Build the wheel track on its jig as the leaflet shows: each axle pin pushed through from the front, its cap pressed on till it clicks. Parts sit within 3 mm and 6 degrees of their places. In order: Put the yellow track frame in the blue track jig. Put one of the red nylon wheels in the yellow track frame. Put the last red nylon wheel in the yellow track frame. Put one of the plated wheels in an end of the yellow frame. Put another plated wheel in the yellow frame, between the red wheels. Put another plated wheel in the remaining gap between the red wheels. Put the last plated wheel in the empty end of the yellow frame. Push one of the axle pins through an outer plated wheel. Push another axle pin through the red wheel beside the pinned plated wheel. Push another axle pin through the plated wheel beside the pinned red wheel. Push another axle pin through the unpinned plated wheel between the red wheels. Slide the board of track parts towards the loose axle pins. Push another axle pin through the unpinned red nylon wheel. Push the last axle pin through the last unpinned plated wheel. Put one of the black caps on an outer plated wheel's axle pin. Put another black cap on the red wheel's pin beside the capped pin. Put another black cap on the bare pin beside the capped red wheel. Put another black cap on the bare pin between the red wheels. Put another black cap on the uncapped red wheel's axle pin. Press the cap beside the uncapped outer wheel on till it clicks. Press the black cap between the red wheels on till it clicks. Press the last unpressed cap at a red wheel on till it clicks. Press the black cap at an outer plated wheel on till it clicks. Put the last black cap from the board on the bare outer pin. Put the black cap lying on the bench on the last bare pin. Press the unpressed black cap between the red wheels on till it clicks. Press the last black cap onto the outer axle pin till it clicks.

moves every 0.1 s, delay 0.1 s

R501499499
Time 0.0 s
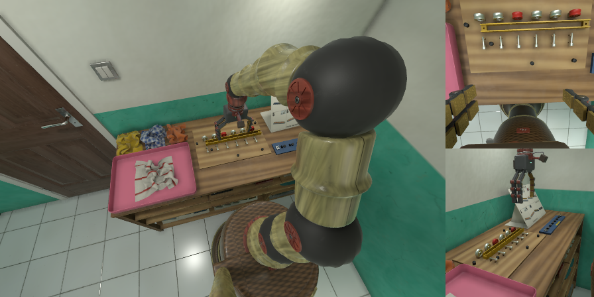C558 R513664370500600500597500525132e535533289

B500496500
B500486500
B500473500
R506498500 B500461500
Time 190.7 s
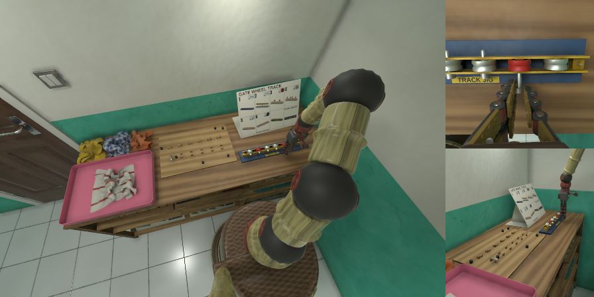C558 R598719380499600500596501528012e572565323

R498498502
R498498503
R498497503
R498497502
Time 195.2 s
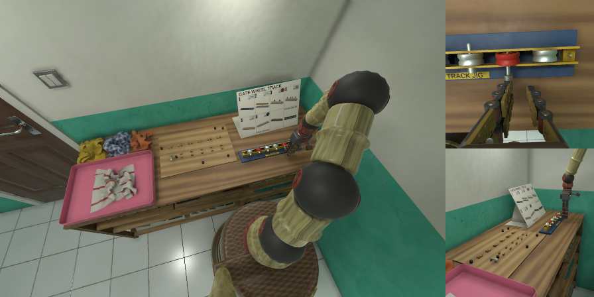C558 R603720378499600499597501525023e575566323

R498498504
R499498506
R500498499
hold
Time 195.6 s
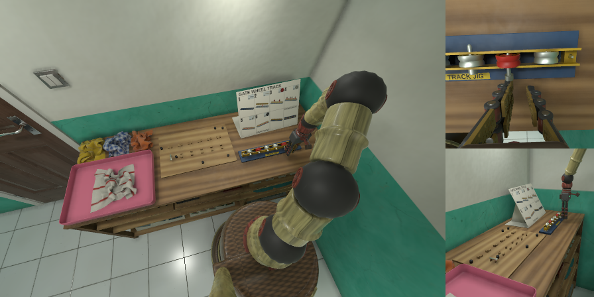C558 R602720379499600499597501526023e575566324

hold
hold
hold
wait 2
R500497500
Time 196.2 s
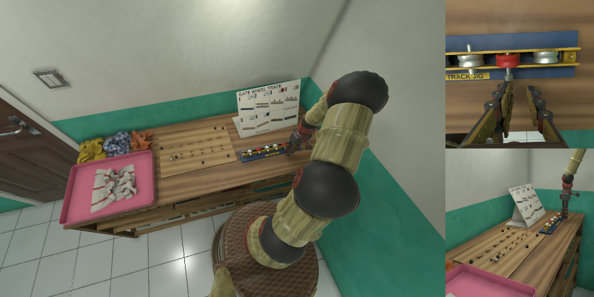C558 R602720378499600499597501525023e575566324

R500496500
hold
R499496500
R499496500
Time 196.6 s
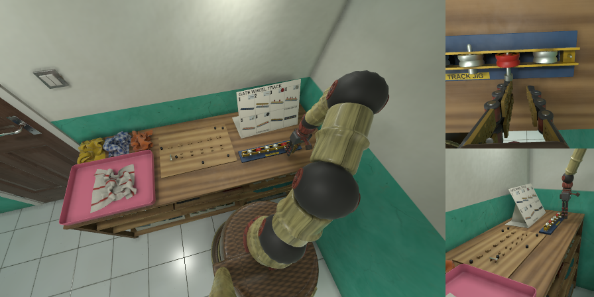C558 R603720378499600499597501525023e575566323

R499496501
hold
R499497502
R499497503
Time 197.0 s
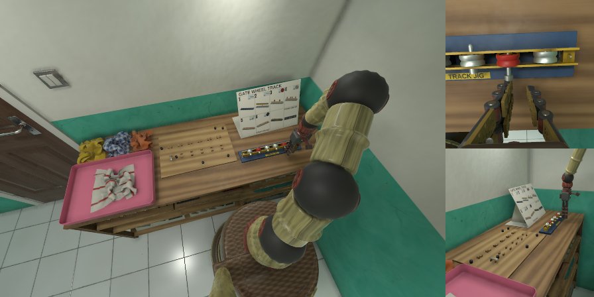C558 R602719379499600499597501525023e575566323

R499498503
R499499502
R499498502
R499497502
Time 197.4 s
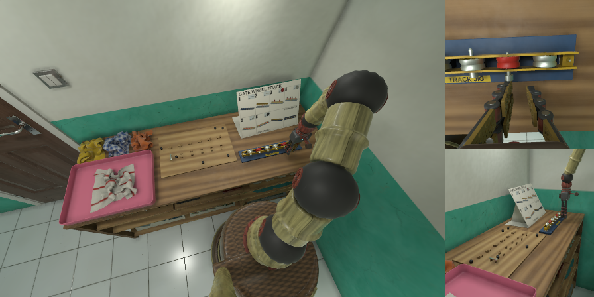C558 R602719380499600499597501525023e575566324

R498498502
hold
R498498501
hold
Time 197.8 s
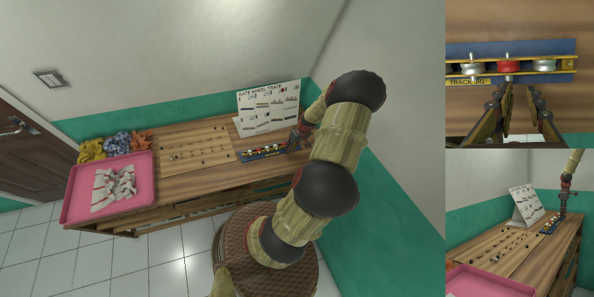C558 R602719381499600499597501525023e575566324

R499498500
hold
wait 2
R500496495
R501493491
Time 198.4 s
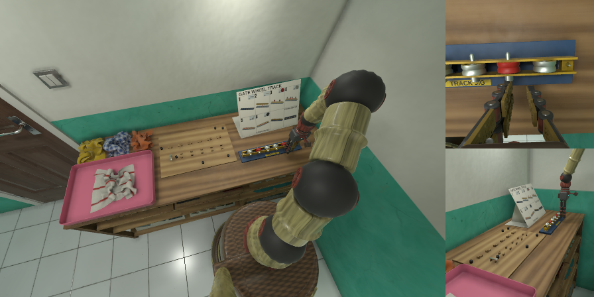C558 R602719382499600499597501525023e574566324

R500487489
R496481491
R489477493
R481476494
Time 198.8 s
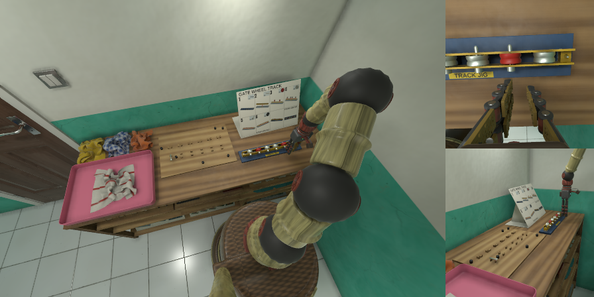C558 R601713378499600500597501525023e572560319

R470483494500500500500
R461491493
R457496492
R456498492
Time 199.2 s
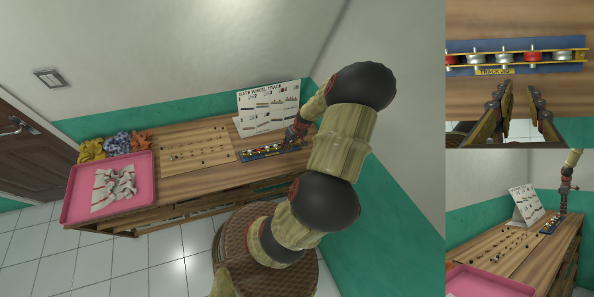C558 R587708376500600500597500525023e563555315

R456499492
R456498492
R456498492
R456498492
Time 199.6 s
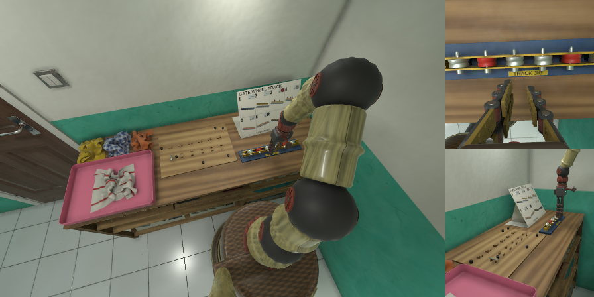C558 R569707373500600500597500525023e554552313

R456499492
R455500492
R455499492
R456498492
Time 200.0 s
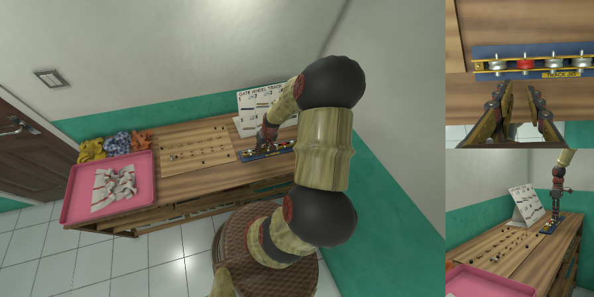C558 R549708370500600500597500525023e545551312

R456498492
R456499493
R456499495
R455499496
